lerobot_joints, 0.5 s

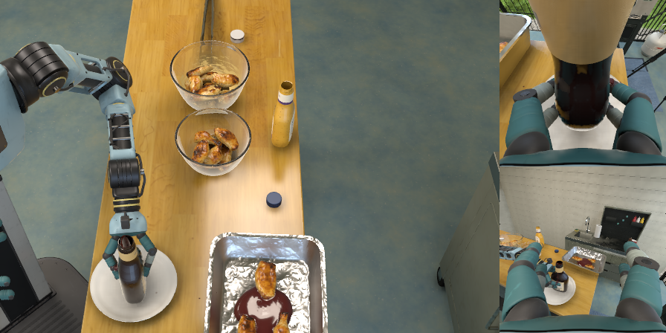R joints 19 12 7 140 77 -80 65, 418 -81 405, 44 90 -7, 90 -42 13, 112, tips 19 -66 131, 19 66 131, -19 66 131, -19 -66 131. L joints -21 44 -11 132 40 -40 85, 428 153 75, 64 -51 -57, -62 -79 0, 44, tips 19 30 130, 19 -30 131, -19 -30 131, -19 29 131. Torso joints 805. Camera 1116 -213 1438, -41 45 -79, 71 70 3
{"right_j1.pos": 18.6, "right_j2.pos": 12.3, "right_j3.pos": 7.2, "right_j4.pos": 139.5, "right_j5.pos": 77.5, "right_j6.pos": -80.3, "right_j7.pos": 64.8, "right_grip.pos": 100, "right_thumb_x.pos": 18.6, "right_thumb_y.pos": -65.8, "right_thumb_z.pos": 131.2, "right_index_x.pos": 18.6, "right_index_y.pos": 65.7, "right_index_z.pos": 131.2, "right_middle_x.pos": -18.6, "right_middle_y.pos": 65.7, "right_middle_z.pos": 131.2, "right_ring_x.pos": -18.6, "right_ring_y.pos": -65.7, "right_ring_z.pos": 131.2, "left_j1.pos": -21.3, "left_j2.pos": 44.3, "left_j3.pos": -10.6, "left_j4.pos": 131.9, "left_j5.pos": 39.7, "left_j6.pos": -40.2, "left_j7.pos": 84.6, "left_grip.pos": 39, "left_thumb_x.pos": 18.5, "left_thumb_y.pos": 29.6, "left_thumb_z.pos": 130.3, "left_index_x.pos": 18.6, "left_index_y.pos": -30.2, "left_index_z.pos": 131.1, "left_middle_x.pos": -18.6, "left_middle_y.pos": -30.2, "left_middle_z.pos": 131.0, "left_ring_x.pos": -18.6, "left_ring_y.pos": 29.5, "left_ring_z.pos": 130.9, "t1.pos": 804.9}

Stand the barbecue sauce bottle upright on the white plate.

{"right_j1.pos": 18.6, "right_j2.pos": 12.3, "right_j3.pos": 7.2, "right_j4.pos": 139.5, "right_j5.pos": 77.5, "right_j6.pos": -80.3, "right_j7.pos": 64.8, "right_grip.pos": 100, "right_thumb_x.pos": 18.6, "right_thumb_y.pos": -65.8, "right_thumb_z.pos": 131.2, "right_index_x.pos": 18.6, "right_index_y.pos": 65.7, "right_index_z.pos": 131.2, "right_middle_x.pos": -18.6, "right_middle_y.pos": 65.7, "right_middle_z.pos": 131.2, "right_ring_x.pos": -18.6, "right_ring_y.pos": -65.7, "right_ring_z.pos": 131.2, "left_j1.pos": -21.4, "left_j2.pos": 44.4, "left_j3.pos": -10.5, "left_j4.pos": 132.0, "left_j5.pos": 39.8, "left_j6.pos": -40.2, "left_j7.pos": 84.6, "left_grip.pos": 62, "left_thumb_x.pos": 18.5, "left_thumb_y.pos": 44.2, "left_thumb_z.pos": 131.0, "left_index_x.pos": 18.6, "left_index_y.pos": -43.3, "left_index_z.pos": 131.1, "left_middle_x.pos": -18.6, "left_middle_y.pos": -43.4, "left_middle_z.pos": 131.0, "left_ring_x.pos": -18.6, "left_ring_y.pos": 43.7, "left_ring_z.pos": 130.9, "t1.pos": 805.0}
